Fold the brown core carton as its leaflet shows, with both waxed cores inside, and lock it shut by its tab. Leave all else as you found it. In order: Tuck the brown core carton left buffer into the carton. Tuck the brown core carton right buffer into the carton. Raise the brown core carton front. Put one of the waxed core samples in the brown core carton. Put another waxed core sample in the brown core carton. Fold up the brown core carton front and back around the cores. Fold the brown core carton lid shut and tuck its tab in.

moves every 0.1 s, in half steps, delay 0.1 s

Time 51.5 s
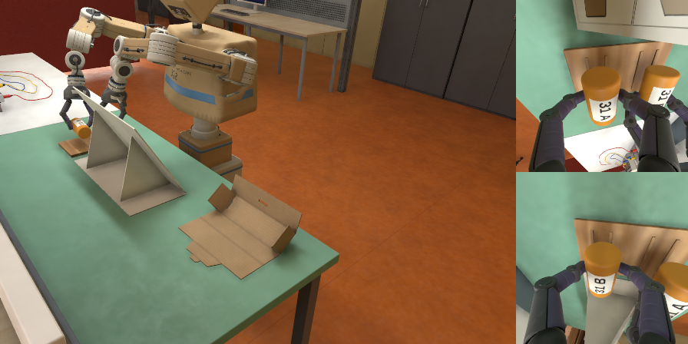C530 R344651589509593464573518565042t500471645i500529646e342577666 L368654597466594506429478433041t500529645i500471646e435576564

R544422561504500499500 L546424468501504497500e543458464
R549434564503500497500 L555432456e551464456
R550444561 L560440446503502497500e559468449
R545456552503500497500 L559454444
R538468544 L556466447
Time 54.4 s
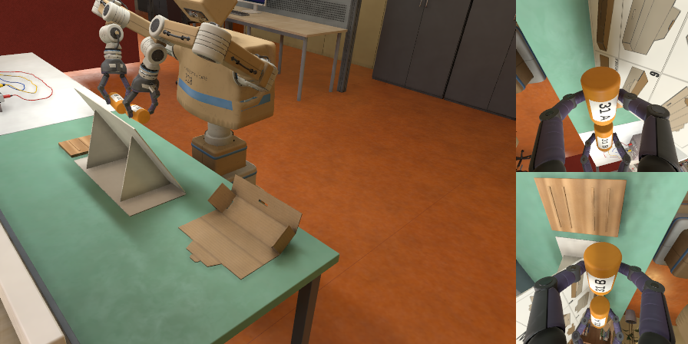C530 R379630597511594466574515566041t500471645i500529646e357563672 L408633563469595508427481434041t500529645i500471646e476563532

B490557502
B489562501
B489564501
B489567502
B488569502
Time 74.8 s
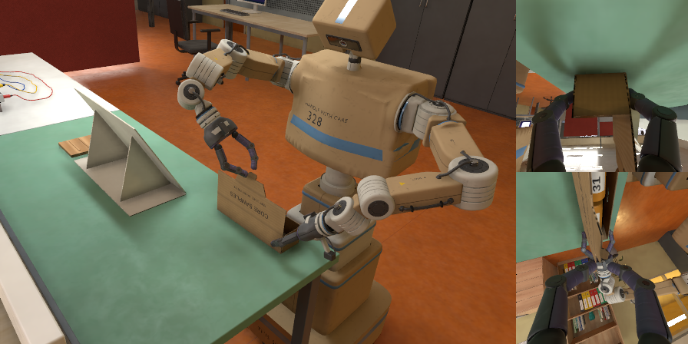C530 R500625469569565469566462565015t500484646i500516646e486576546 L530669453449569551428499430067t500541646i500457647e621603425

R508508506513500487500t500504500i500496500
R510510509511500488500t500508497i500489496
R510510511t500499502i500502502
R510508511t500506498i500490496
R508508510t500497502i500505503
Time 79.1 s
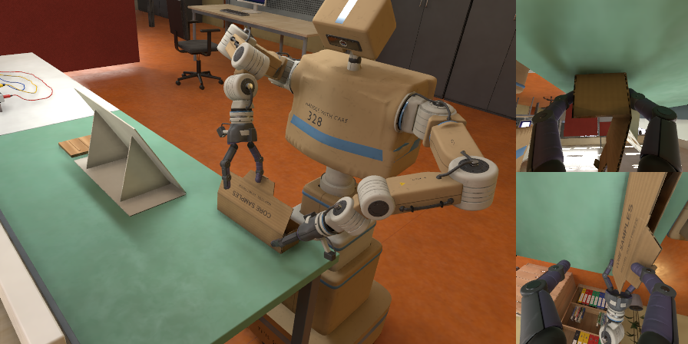C530 R501631468514592464571516568093t500443646i500553647e491566547 L530669453449569551428499430067t500541646i500458647e621603425

R537554534511498488500i500507499
R529564528512500485500i500508499
R522568522514500485500i500508499
R513564515513500487500i500507499
R505558509513500487500
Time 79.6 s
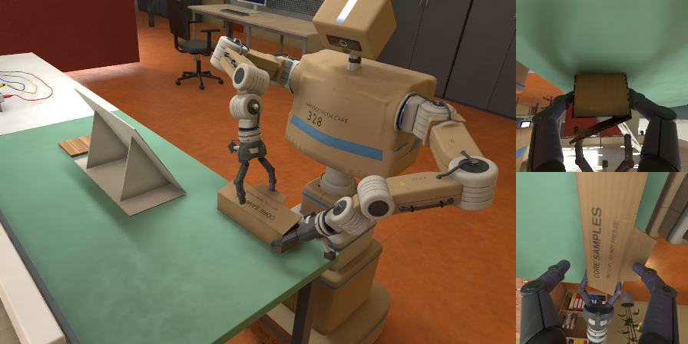C530 R510647476525593475572500570097t500443646i500557647e487575546 L530669453449569551428499430067t500541646i500458647e621603425

R501548504516500484500
R498540501515500482500
R496532499514500485500
R496526499511500488500i500499500
R496520499506500494500i500497501
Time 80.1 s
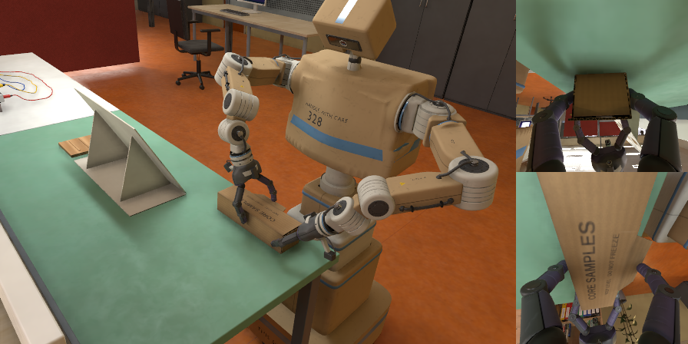C530 R510662476540591490570477568103t500443646i500562645e493586538 L530669453449569551428498430067t500541646i500458647e621603425

R495514497503500497500i500495501
R497510497i500494501
R499506498i500492502
Ri500491502
Ri500490502
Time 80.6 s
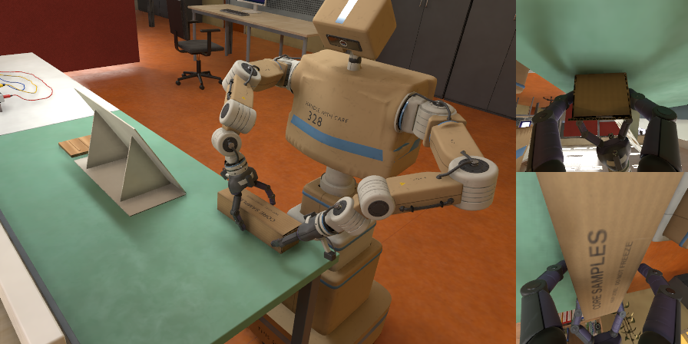C530 R509665475544590493569472567104t500442646i500563645e497589535 L530669453449569551428498430067t500541646i500458647e621603425

Ri500490502
Ri500489502
hold
Ri500489502
hold
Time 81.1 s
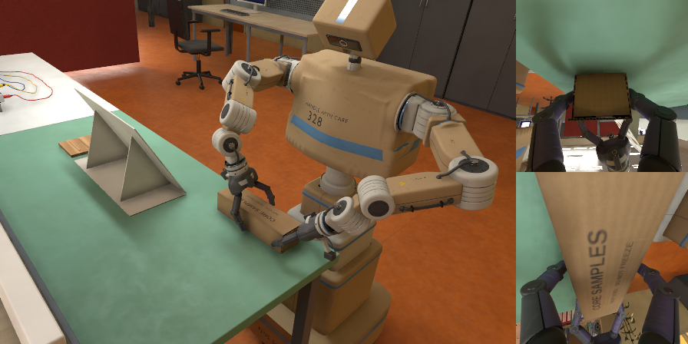C530 R509665475543590493569472567100t500442646i500559646e497589535 L530669453449569551428499430067t500541646i500458647e621603425

Ri500490502
hold
Ri500491501
Ri500491501
Ri500493501
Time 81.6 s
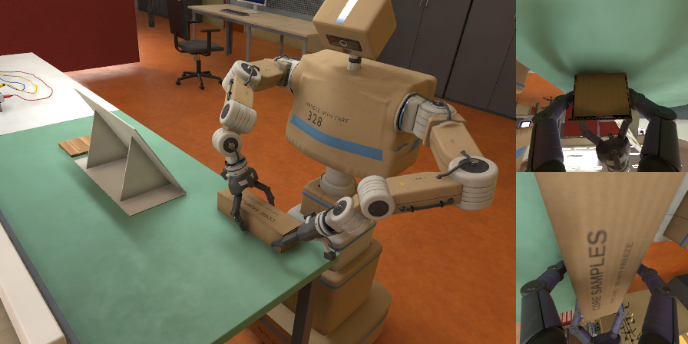C530 R509665475543590493569472567098t500442646i500557647e497589535 L530669453449569551428499430067t500541646i500458647e621603425

Rt500502500i500495500
Rt500508501i500487501
Rt500515501i500477500
Rt500518500i500470499
hold
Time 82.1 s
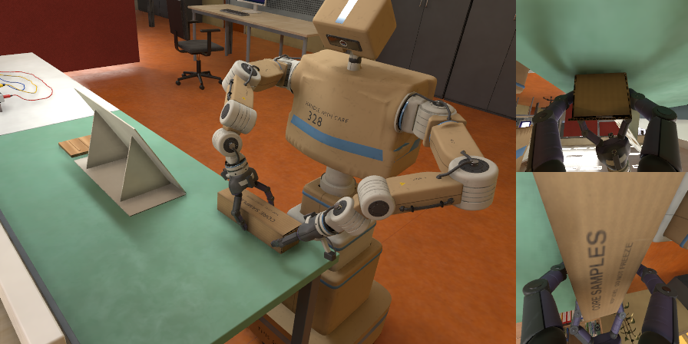C530 R509665475543590492569473567084t500450647i500550647e497589535 L530669453449569551428499430067t500541646i500458647e621603425

Rt500518498i500479497
Rt500513499i500488499
Rt500509499i500494499
Rt500506500i500496500
Rt500504500i500498500
Rt500502500i500499500
Rt500502500i500500499
Rt500501500i500501500
Ri500501500
Rt500501500i500501500
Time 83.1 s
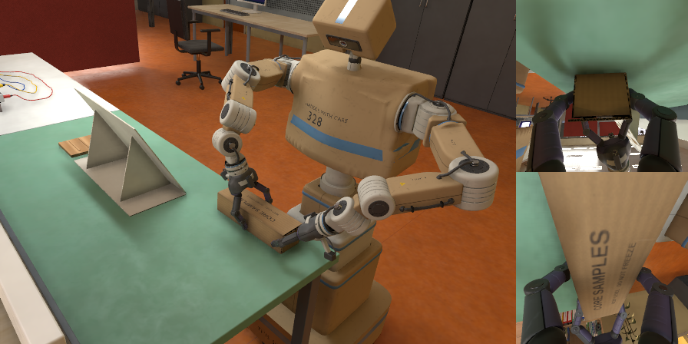C530 R509665474543590492569473567079t500451646i500546647e496589535 L530669453449569551428499430067t500541646i500458647e622603425

hold
Rt500501500i500501500
R500498506t500496500i500506500
hold
R501498504t500496500 L501498502500500500500
Rt500499500
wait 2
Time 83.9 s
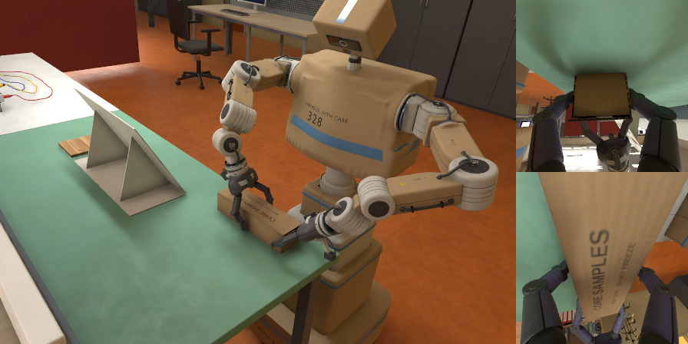C530 R509665474543590492569473567089t500447646i500552647e496589535 L530669453449569551428499430067t500541646i500458647e622603425

hold
R499496504
R499496503
R502498506 L501496502
hold
R502498506
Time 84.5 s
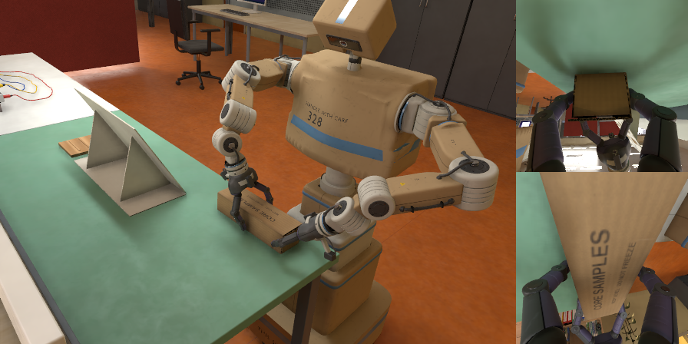C530 R509665475543590492569473567089t500447646i500552647e497589535 L530669453449569551428499430067t500541646i500458647e621603425

hold
hold
R501498502
R501500502
hold
hold
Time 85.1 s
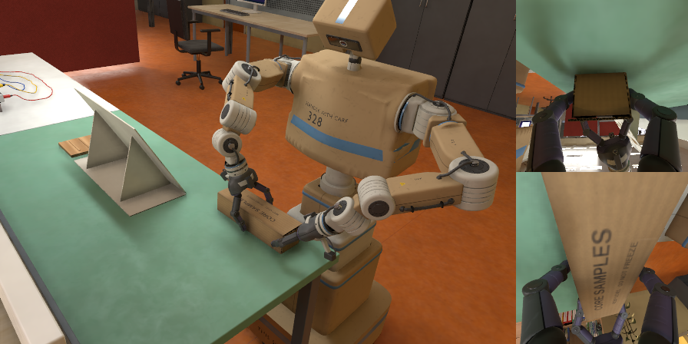C530 R509665474543590492569473567089t500447646i500552647e497589535 L530669453449569551428499430067t500541646i500458647e621603425

hold
Rt500493500i500508500 Lt500484498i500525496
Lt500499500i500500501
Lt500502500i500498500
L501498504t500504500i500497500
Lt500511500i500491500
Lt500521499i500480499
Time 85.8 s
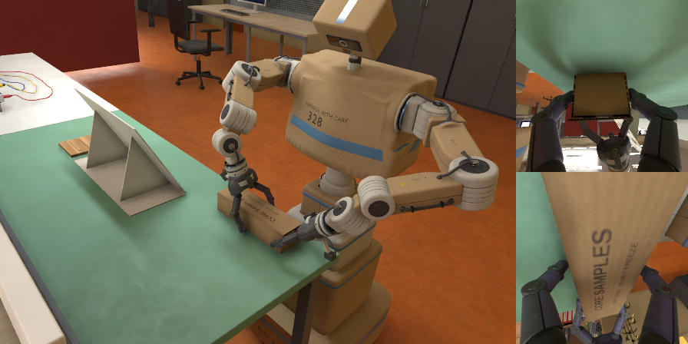C530 R509665474543590492569473567103t500440646i500560647e497589535 L530669453449569551428499430073t500544646i500454647e622603425

Lt500517499i500485499
Lt500509500i500492499
hold
Lt500499500
Lt500499500
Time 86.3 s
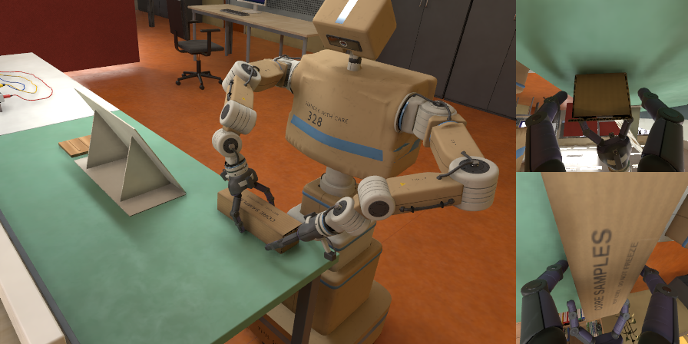C530 R509665474543590492569473567103t500440646i500560647e497589535 L530669453449569551428499430109t500564646i500438647e622603425

hold
R502494506 L502494499
R502488506498500501500 L507492496
R504472505495500504500 L515486487
R506450506492500509500 L524478477
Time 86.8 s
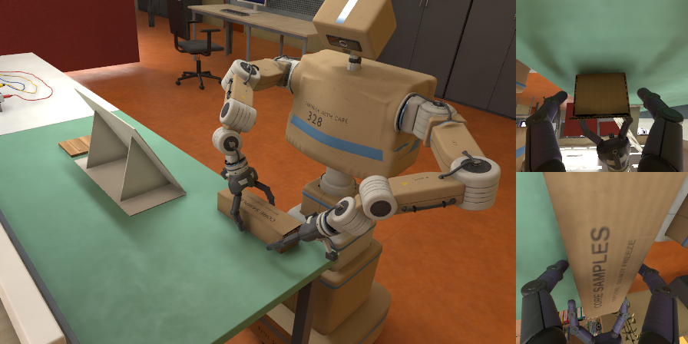C530 R509664474542590491569474567103t500440646i500560647e496588536 L531668452449569551428499430108t500563646i500438647e622602425

R504432513487502513500 L532464470
R501420529484500516500 L532450468
R498416545482500521500 L529436473
R496414556477500525500 L527422480
R498428556478498522500 L521426487
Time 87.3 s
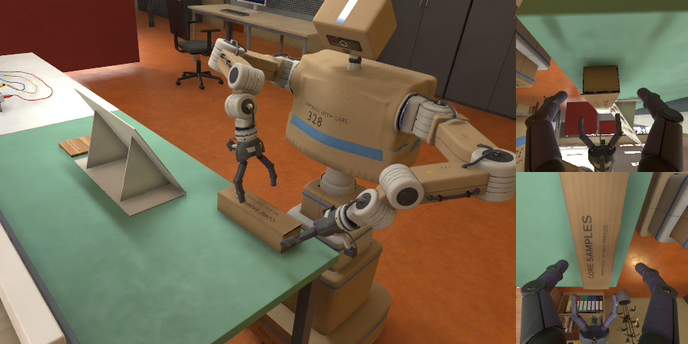C530 R509643481527593476572497569103t500440646i500560647e485575548 L539656443449569551429498430108t500563646i500438647e630597424

R498450543486498515500 L512446492
R498472524494500508500 L507470496
R499488511 L502486499
hold
hold
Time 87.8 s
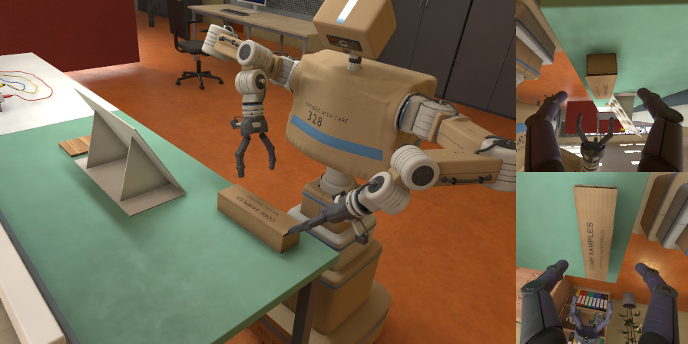C530 R509633488517593467572511569103t500440646i500560647e479568559 L542646441449569551428499430108t500563646i500438647e633591425

hold
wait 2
R501500502 L499496504
hold
R501498502
hold
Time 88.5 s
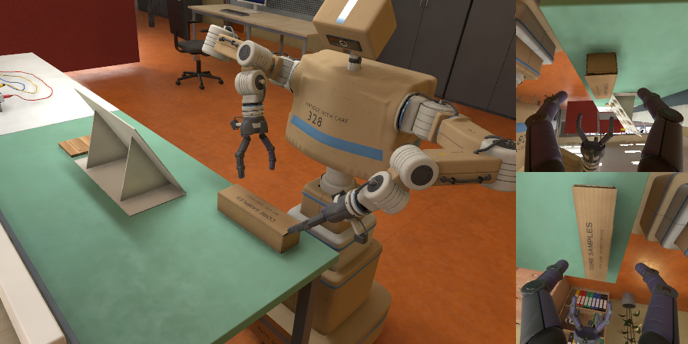C530 R509634488517593467572511569103t500440646i500560647e479568559 L542646441449569551428499430108t500563646i500438647e633591425

hold
hold
hold
hold
hold
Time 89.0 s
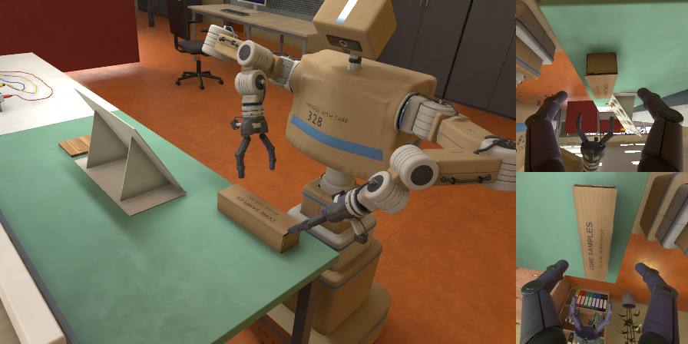C530 R509634488517593467572511569103t500440646i500560647e479568559 L542646441449569551428499430108t500563646i500438647e633591425

hold
hold
hold
hold
hold
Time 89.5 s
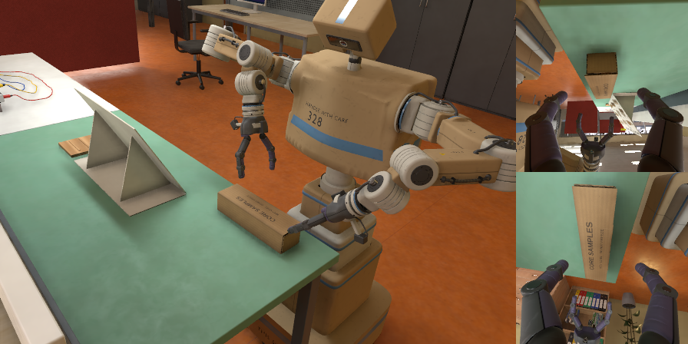C530 R509634488517593467572511569103t500440646i500560647e479568559 L542646441449569551428499430108t500563646i500438647e633591425

done
